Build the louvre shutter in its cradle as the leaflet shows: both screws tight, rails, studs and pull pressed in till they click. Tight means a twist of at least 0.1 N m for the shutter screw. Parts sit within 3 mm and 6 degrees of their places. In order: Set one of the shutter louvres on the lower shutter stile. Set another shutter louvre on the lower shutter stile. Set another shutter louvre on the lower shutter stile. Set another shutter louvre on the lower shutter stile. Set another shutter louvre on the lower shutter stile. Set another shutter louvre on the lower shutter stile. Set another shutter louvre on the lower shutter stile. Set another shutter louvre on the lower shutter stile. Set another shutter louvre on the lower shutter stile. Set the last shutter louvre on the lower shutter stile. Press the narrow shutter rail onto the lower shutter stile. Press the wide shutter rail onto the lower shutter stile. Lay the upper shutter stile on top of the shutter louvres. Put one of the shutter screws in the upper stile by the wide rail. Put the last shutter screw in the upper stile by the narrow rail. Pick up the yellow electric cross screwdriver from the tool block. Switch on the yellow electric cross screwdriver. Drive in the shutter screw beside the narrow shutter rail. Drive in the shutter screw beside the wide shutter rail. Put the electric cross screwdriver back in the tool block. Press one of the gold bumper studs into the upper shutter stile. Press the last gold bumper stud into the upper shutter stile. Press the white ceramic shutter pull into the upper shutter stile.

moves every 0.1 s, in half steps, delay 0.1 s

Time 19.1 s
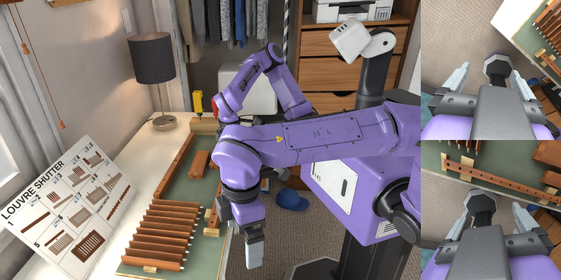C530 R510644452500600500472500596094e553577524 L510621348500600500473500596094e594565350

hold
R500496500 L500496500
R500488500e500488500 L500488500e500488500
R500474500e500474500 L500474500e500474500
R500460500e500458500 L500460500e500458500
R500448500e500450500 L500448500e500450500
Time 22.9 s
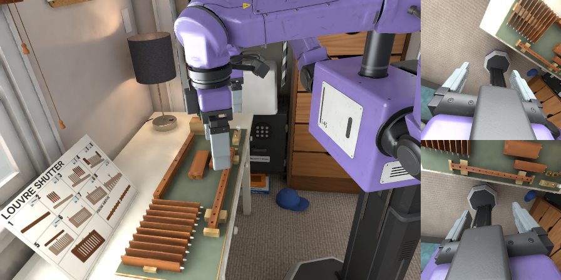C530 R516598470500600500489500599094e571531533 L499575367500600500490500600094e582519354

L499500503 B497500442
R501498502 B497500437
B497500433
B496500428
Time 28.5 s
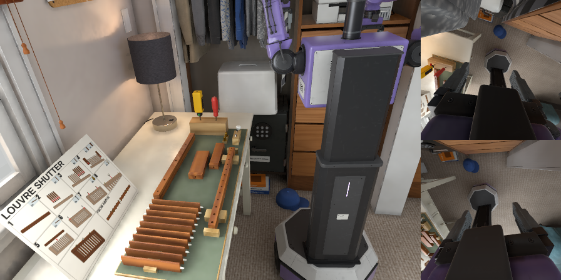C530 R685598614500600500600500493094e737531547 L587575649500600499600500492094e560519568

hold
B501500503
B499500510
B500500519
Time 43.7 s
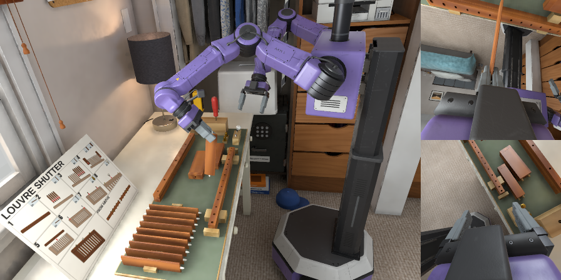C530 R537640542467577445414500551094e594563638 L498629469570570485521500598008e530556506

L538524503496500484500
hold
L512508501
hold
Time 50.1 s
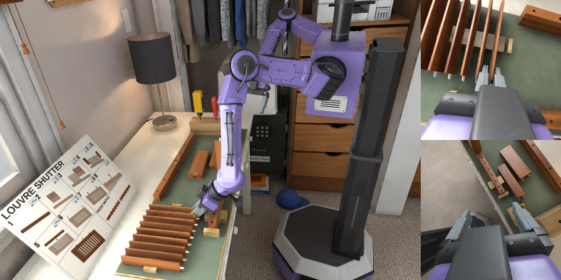C530 R537640542467577445414500551094e594563638 L473683434437576513520500598015e521565461

hold
L500500500500500500485
hold
hold
L500500500
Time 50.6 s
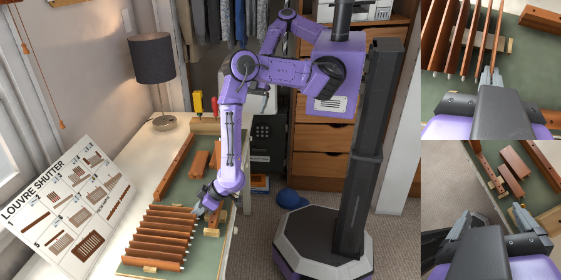C530 R537640542467577445414500551094e594563638 L473683434437576513520500598008e521565461

L500486500
L500462500499500498500
L502434504498500492500
L506412506496500480500
L510404510494500467500
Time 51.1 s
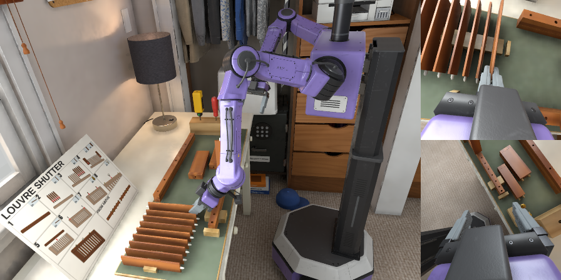C530 R536640542467577445414500551094e594563638 L474676434439578512520500598008e523557465

L512404510491500457500e533426584
L515410510489500454500e529446593
L513416511488500452500e523468599
L515422515489500449500e519488596
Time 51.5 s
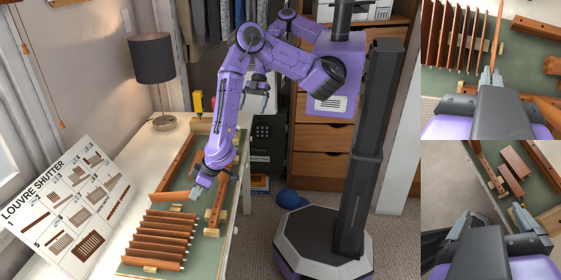C530 R537640542467577445414500551094e594563638 L476661436458590509520500598008e528547479

L519428519489498449500e516502589
L522432525489498449500e512510578
L524436528489500449500e508514566
L525440530489500449500
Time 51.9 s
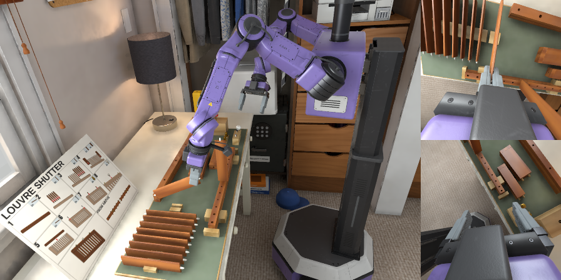C530 R537640542467577445414500551094e594563638 L479649439485599503520500598008e530547493

L527444533489500449500
L526448536489500449500
L526450541489500449500
L528454544489500449500
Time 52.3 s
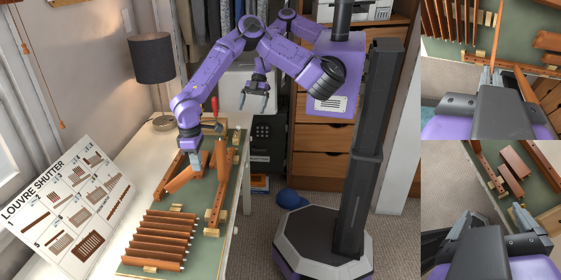C530 R537640542467577445414500551094e594563638 L482639445513599497520500598008e531549498

L529458546489500449500
L529462546489500449500e491522509
L531464545491500448500e488524504
L534472543491500448500
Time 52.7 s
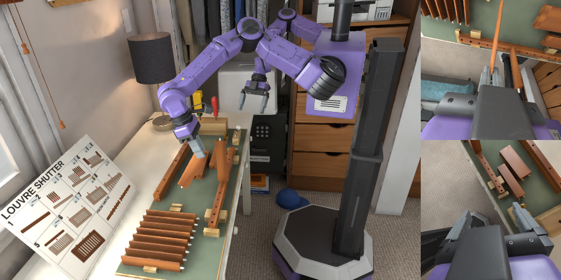C530 R537640542467577445414500551094e594563638 L487632452540591491520501598008e530552500

L539478538492500450500
L542488532490500451500
L546496527491500453500
L549506519492500459500
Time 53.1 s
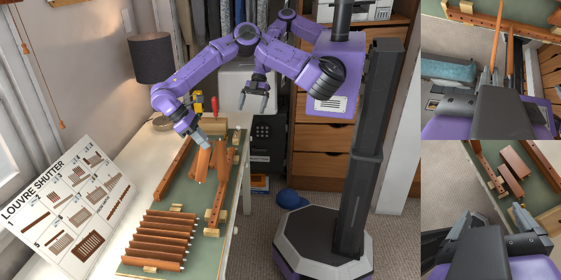C530 R537640542467577445414500551094e594563638 L493629458563576486520501598008e528556500

L549520510494500472500
L538524503496500484500
L524518499
hold
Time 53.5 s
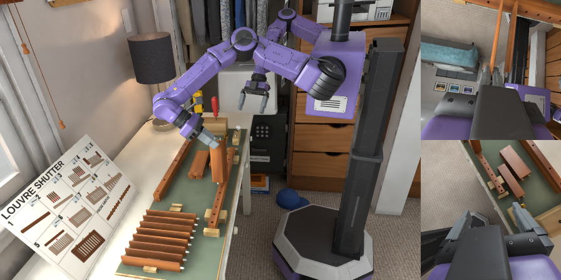C530 R537640542467577445414500551094e594563638 L500632460575565484520501598008e527558501

hold
hold
hold
L499500503
L500502504
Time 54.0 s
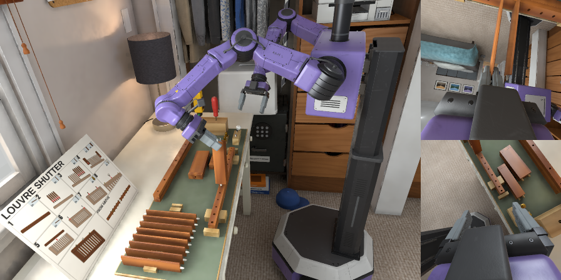C530 R537640542467577445414500551094e594563638 L501632460575564484520501598008e527558501

L500506504
L501510502
L501512502e496512505
L500512500
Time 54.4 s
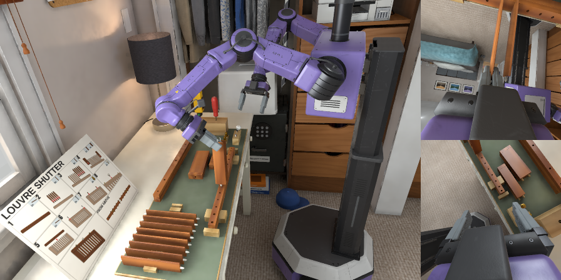C530 R537640542467577445414500551094e594563638 L501634461575564484520501598008e527559502

hold
L500504500
hold
hold
L502506499
